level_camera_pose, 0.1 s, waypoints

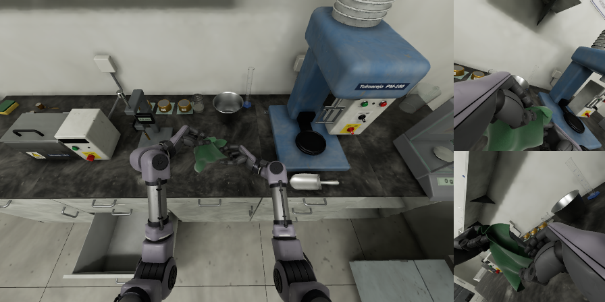R -19 619 368, -99 12 -11, -10 1 99, 31, tips 15 23 125, 23 70 126, 5 70 125, -11 40 66, -27 38 60. L -74 524 388, 88 45 12, 11 5 -99, 0, tips 12 -35 124, 21 -49 125, 5 -50 126, -12 -43 56, -28 -40 51. Base. Head 0 57. Camera 1614, 0 84 54, 100 0 0
R495655342401512489490501599031t500500500i500500500m500500500r500500500l500500500 L482631347588545512511505401000t500500500i500500500m500500500r500500500l500500500 B500500500 E500500

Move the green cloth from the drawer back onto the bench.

R496655342401513490490501599026t500505500i500497500m500498500 L482631347588546512511506401000t509455475i498524487m500522485r500501500 E501500
